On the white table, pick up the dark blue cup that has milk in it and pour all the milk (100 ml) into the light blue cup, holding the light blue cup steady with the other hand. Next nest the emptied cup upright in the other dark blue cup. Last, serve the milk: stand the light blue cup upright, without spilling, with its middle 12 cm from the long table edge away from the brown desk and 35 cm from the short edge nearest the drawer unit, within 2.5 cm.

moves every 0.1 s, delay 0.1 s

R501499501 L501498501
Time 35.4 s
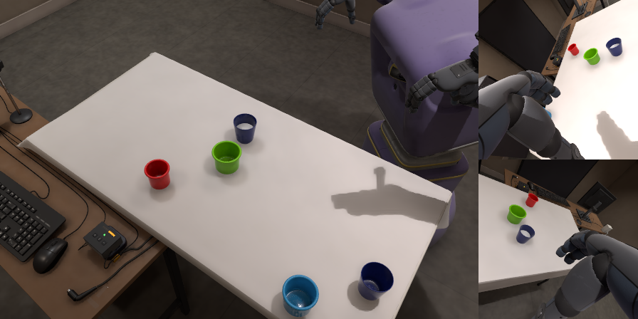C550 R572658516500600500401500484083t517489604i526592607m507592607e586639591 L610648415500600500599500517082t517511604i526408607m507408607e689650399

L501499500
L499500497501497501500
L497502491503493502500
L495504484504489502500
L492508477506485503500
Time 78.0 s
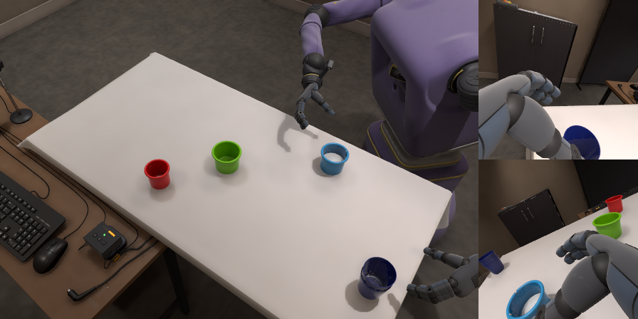C550 R561712470543542421412501452083t517489604i526592607m507592607e574697589 L599696338432560541551499586082t516511604i526408607m507408607e692674394

done
